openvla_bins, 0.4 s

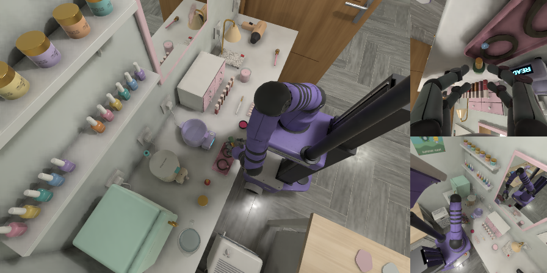R 154 41 1019, -16 -33 93, -97 22 -9, 30, tips 18 -23 147, 18 23 147, -18 23 147, -18 -23 147. Camera 1004, -1 -41 -91

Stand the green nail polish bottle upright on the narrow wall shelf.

126 127 141 130 129 130 61 128 128 128 128 128 128 128 128 128 128 128 128
